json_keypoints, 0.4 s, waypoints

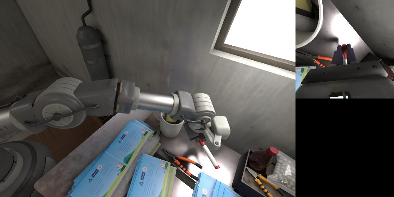R 784 37 900, 31 9 -95, 93 16 32, 17. Camera 538 -207 1399, 10 69 -71, 99 -13 1
{"arm": {"points": [746.6, 26.2, 1014.0, 766.8, 34.2, 894.5, 801.1, 40.2, 906.3]}}

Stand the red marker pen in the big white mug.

{"arm": {"points": [725.7, 2.8, 1086.2, 757.2, 56.1, 982.2, 786.8, 51.8, 993.9]}}
